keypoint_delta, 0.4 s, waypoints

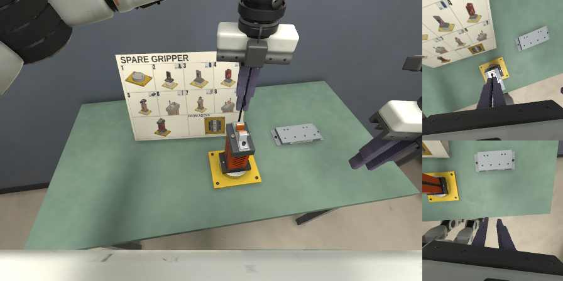R 349 355 192, 0 100 0, 100 0 -6, 24. L 75 291 316, 0 100 0, 100 0 -8, 4. Base. Head 0 54. Camera 1359, 0 81 58, 100 0 0

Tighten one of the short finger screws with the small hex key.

R500500500 L501500502491500516512500484 B500500500 E500499
